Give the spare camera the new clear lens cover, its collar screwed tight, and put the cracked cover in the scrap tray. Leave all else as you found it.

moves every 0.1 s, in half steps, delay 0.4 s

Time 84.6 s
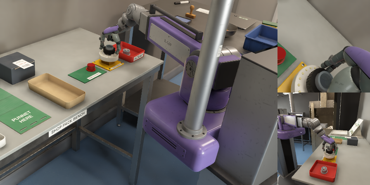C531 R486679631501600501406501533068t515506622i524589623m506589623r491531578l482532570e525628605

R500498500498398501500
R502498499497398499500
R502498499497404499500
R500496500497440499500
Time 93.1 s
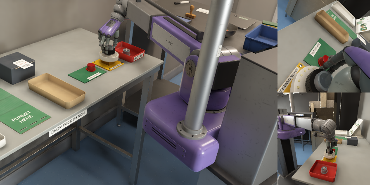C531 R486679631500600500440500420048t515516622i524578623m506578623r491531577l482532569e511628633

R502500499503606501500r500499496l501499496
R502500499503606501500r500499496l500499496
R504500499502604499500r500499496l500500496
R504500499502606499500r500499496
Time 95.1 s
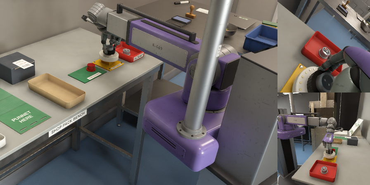C531 R485679632500600501571499570043t500518620i528573623m507579623r492529565l483531556e487628591

R501498502498504501500t520544480i493475493m499472489
hold
R502498499500502500500t512524494i496487498m500485496r500500499
R503498497500496500500t498500500i500501500m501500500r500500499
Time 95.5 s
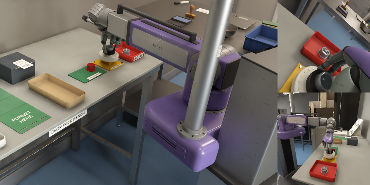C531 R486679632500600501560500580044t508517622i527575623m506577623r492529564l483531556e490628589

R503498497500492500500m501501500r499500500
R503498497500494500500t498499500i500501500m501501500r499500500
R501498497500496500500r500500499
Rt499499499i499500500m501501500r500500499
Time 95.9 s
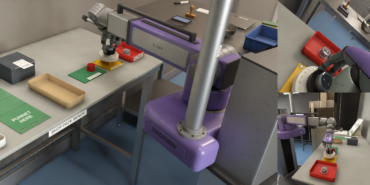C531 R486679632500600500558500582046t510516622i528576623m504578624r492529565l484531556e491628589

R502488499500498500500t500496499i499504500m501504500r501500500l500500501
R502470499t503494500i498508500m502508499r500501506l499500502
R503450497503500503500t505493501i497512500m502510499l499500508
R506436494514500510500t505493500i497511499m501510499r499502509l499500511
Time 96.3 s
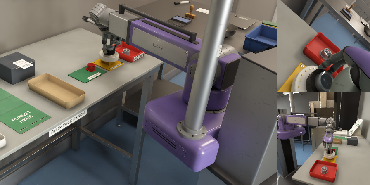C531 R486679631500600500555500584050t508514622i528578623m505581624r492529565l483531556e492628588

R510426491522500516500t504492500i498509499m500509500r499502508l500501508
R511418488527500519500t502491500i499508498m500509500l500501504
R511424488526500517500t501490500i500509498m500510500l500501502
R510438491523500514500t501490500i500509497m500509500l500501504
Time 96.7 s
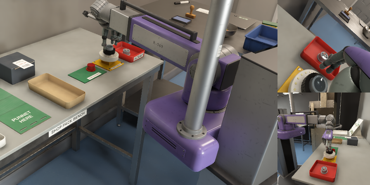C531 R486669631497600505554498584068t512507622i525590623m507590623r492530571l482531563e494621585

R506460494516500510500t501491500r500500501
R503482497l500500502
Rl500500501
hold
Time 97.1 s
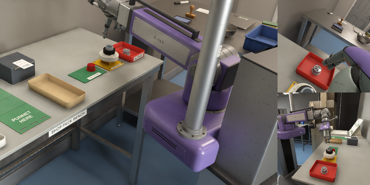C531 R487654629485596523555489583091t514496622i524600620m507602623r491531577l482532568e501612576

hold
hold
hold
hold
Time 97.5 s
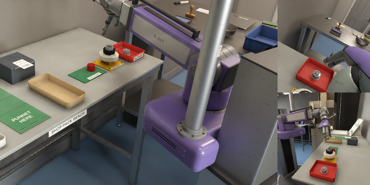C531 R487652629483595525555488583093t515490622i524603619m507605623r491531578l482532570e502611574

hold
hold
hold
hold
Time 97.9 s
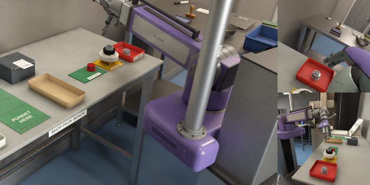C531 R488652629483595525555488583093t515490622i524603619m507605623r491531578l482532570e502611574

hold
hold
hold
hold
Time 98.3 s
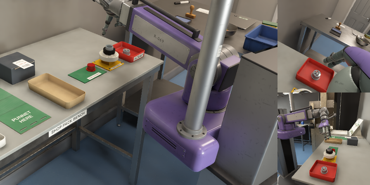C531 R488652629483595525555488583093t515490622i524603619m507605623r491531578l482532570e502611574

done
